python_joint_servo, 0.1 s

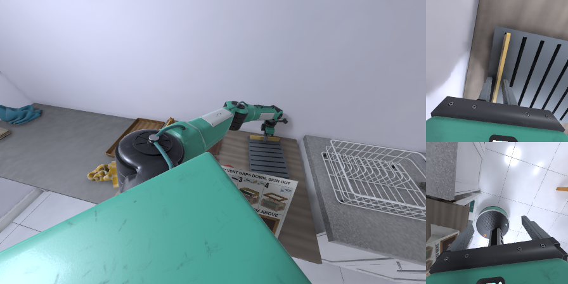R joints 76 73 -78 130 86 -92 76, 429 -331 292, 0 0 -100, -34 -94 0, 110. L joints 69 28 -93 27 94 -67 -40, 754 449 39, 0 0 -100, -63 -78 0, 24. Torso joints 820. Base. Head 58 48. Camera 98 66 750, 35 57 -75, 85 -53 0
right.servo_j([1.332, 1.278, -1.361, 2.265, 1.504, -1.597, 1.323])
right.gripper.move(0.110)
left.servo_j([1.204, 0.491, -1.624, 0.466, 1.632, -1.178, -0.707])
left.gripper.move(0.024)
torso.move(0.820)
base.move(0.000, 0.000, 0.000)
head.move(1.012, 0.839)

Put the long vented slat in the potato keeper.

left.servo_j([1.203, 0.489, -1.623, 0.461, 1.633, -1.179, -0.710])
left.gripper.move(0.000)
head.move(1.011, 0.839)
